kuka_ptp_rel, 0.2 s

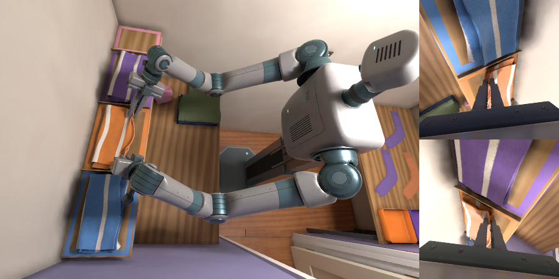R joints 49 3 -13 90 37 -98 110, 773 -48 417, 42 51 -75, -87 0 -49, 10. L joints 49 12 -13 91 40 -100 109, 778 145 418, 45 -41 -79, 87 0 50, 8. Torso joints 938. Base. Camera 584 338 1202, -16 -35 -92, -98 -1 17

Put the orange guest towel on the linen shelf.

R: PTP_REL {A1 -0.11, A2 -0.03, A3 -0.01, A4 0.61, A5 -0.04, A6 -0.27, A7 0.25}
R: GRIP(24.7)
L: PTP_REL {A1 -0.26, A2 0.07, A3 0.15, A4 0.74, A5 0.14, A6 -0.25, A7 0.18}
L: GRIP(36.0)
